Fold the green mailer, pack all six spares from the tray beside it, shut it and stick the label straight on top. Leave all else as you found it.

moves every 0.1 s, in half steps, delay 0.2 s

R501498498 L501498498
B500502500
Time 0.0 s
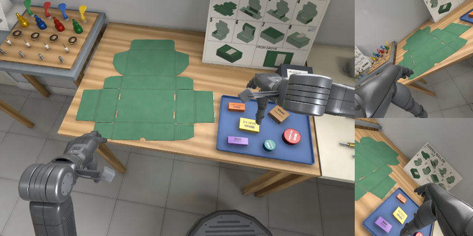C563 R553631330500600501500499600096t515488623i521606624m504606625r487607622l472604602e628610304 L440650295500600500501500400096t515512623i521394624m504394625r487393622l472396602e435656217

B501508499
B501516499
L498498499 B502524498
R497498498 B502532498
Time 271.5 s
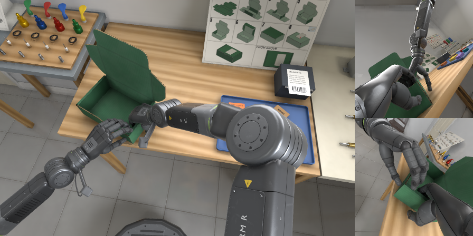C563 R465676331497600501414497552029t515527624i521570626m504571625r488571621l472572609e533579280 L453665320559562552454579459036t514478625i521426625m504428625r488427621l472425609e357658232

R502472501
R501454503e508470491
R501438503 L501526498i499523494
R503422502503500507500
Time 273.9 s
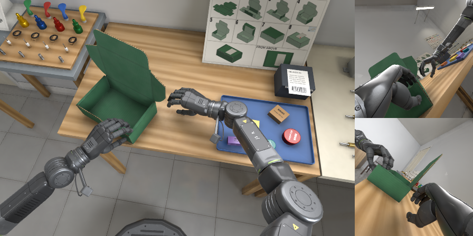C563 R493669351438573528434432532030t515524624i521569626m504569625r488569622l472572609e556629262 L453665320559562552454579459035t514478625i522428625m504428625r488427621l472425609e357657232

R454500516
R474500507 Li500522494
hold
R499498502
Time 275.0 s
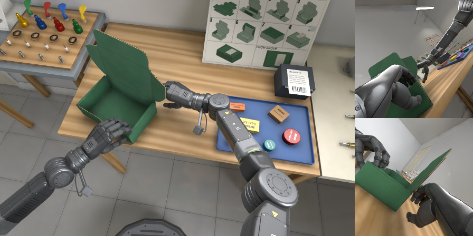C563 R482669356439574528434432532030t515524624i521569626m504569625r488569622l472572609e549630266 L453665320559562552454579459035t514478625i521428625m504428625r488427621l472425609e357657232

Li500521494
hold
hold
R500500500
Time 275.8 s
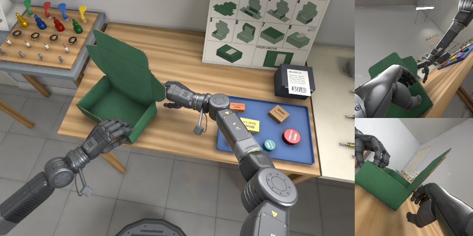C563 R482669355439574528434432532030t515524624i521569626m504569625r488569622l472572609e549630266 L453665320559562552454579459035t514478625i522428625m504428625r488427621l472425609e357657232

R494500491 L501518498
R495500492 Li498520495
R493500493 L499518497t501500500
R493500493
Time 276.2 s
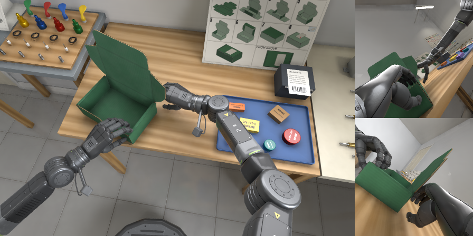C563 R481669354439574528434432532030t515524624i521569626m504569625r488569622l472572609e551630265 L454665320559562551453578459035t514479625i521430625m504428625r488427621l472425609e358658232

R494500491 Li500518496
Li500517496
hold
hold
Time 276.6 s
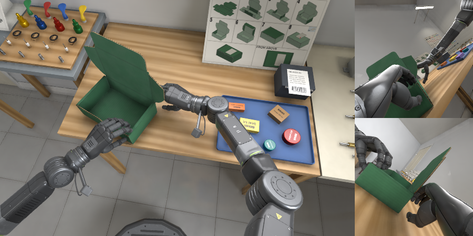C563 R481669353439574528434432533030t515524624i520569626m504569625r488569622l472572609e552630264 L453665320559562551453578459035t515479625i521430625m504428625r488427621l472425609e358658232

R512498496t500495500i501505500m500505500r500505500l500504500 Li499516496
R530496493t500490500i501513499m500510500r500511500l500510500 L499518497
R554492487499504497500t500490500i501515499m500510500l500510500 L498504499i500515496
R566488478499508494500i500507500 L497490501
R571480460497514493500i500500501 L497482501493498507500
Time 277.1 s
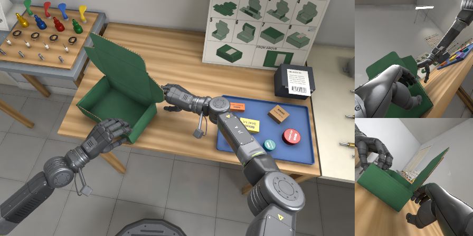C563 R484669352439574528434433532044t515518624i521578625m504576626r488577622l472579609e556629262 L453665320559563551453578459035t515479625i520430625m504428625r488427621l472425609e358658231

R567470448495520490500 L494480501491496511500i499510498
R555466445493526488500 L489484502486494515500i500504499
R542466453492530490500 L483488504484492518500i500499501
R532468458491530492500 L481492507481490519500i500489503
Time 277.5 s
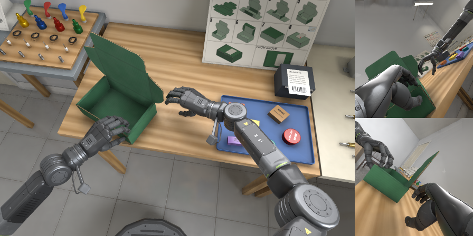C563 R498665345447578533434438542052t515514624i521581626m504580626r488580622l472583609e573623251 L453662320554568549449573454029t516479625i520442623m504428625r488427621l472425609e364662229

R527466462489532491500 L481496507481490519500i500487503
R521468464489532491500 L484496506481490519500i500490501
R520468465490530493500 L486498507481488519500i500495500
R520470470490530493500 L488498507480488516500
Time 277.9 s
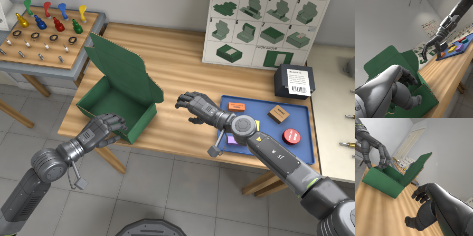C563 R505659337459583538441445559052t515513624i521580626m504580626r488580622l472583609e583607245 L449661321542580542444560443034t516479625i521431626m504428625r488427621l472425609e368664232

R523474475489532491500e500386504 L490502508480488516500
R525478480490534489500 L490506508480488516500
R528486482489532488500 L490510508479488518500
R531488489488532490500e485438505 L492512509478488516500
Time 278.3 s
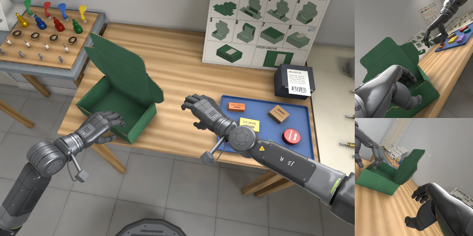C563 R510654332471587540454451574052t515513624i521580626m504580626r488580622l472583609e583586245 L446662323529589534443545431036t516479625i521428625m504428625r488427621l472425609e373664238

R537494495485532493500 L495516508478488516500
R540498500483530494500e493466500 L496518507481490514500
R546496503482528495500 L496518507484490514500
R550496504481530497500e495472497 L497514505488492511500
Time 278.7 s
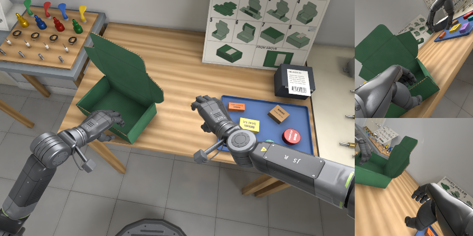C563 R517652330484592537470460587052t515513624i521580626m504580626r488580622l472583609e581576245 L445665324516596522445528421036t516479625i521428625m504428625r488427621l472425609e377662245

R554498501481530497500e497478493 L498510503490494508500
R557498504481530497500e501486491
R562496504482530498500e502490489
R565498506482530498500e507498490
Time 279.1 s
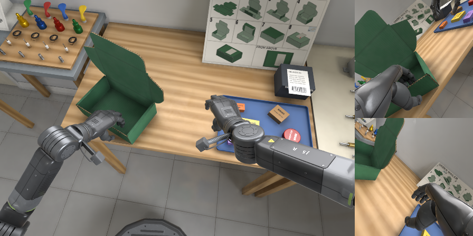C563 R528653330492596526487473595052t515513624i521580626m504580626r488580622l472583609e581572243 L444668325509599515448517417036t516479625i521428625m504428625r488427621l472425609e379661247

R568500506482530498500e508506491 L499498497
R571500508482530498500e510512492
R575506506479530499500e510520492
R569504507482526498500e512526493
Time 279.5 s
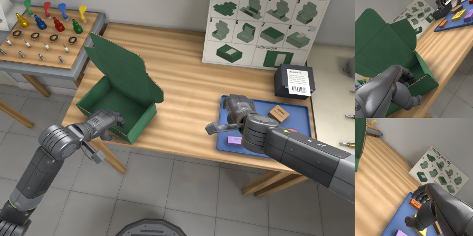C563 R542653331497599516507485599052t515513624i521580626m504580626r488580622l472583609e582573241 L444668325509599515448517417036t516479625i521428625m504428625r488427621l472425609e379661247

R565504506484524499500e510530495
R551500506489518498500
R537500502491514499500e504520500
R518494502
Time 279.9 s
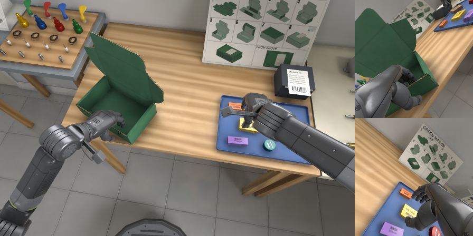C563 R556654331499600504525497597052t515513624i521580626m504580626r488580622l472583609e584577240 L444668325509599515448517417036t516479625i521428625m504428625r488427621l472425609e379662248

hold
hold
hold
hold
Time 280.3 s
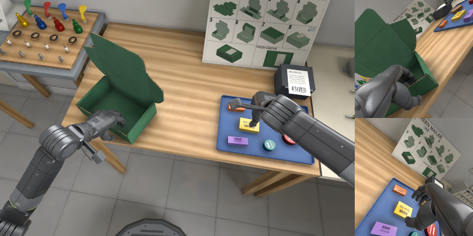C563 R560655332499600501529499596052t515513624i521580626m504580626r488580622l472583609e585579240 L444668325509599515448517417036t516479625i521428625m504428625r488427621l472425609e379661247

hold
L497498498
R498494496 L496498500
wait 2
R497498498
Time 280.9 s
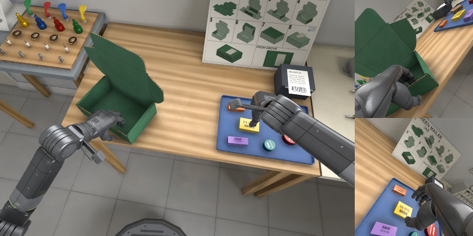C563 R560654332499600501529499596052t515513624i521580626m504580626r488580622l472583609e585579240 L444669325509599515448517417036t516479625i521428625m504428625r488427621l472425609e379661247

hold
Lt499497500i500502500m500503500r500502500l500502500
Lt499494500i500505500m500505500r500505500l500505500
Lm500505500l500505500
Lt500495500i500505500m500505500r500505500l500505500
Lt500495500i500505500m500505500r500505500l500505500
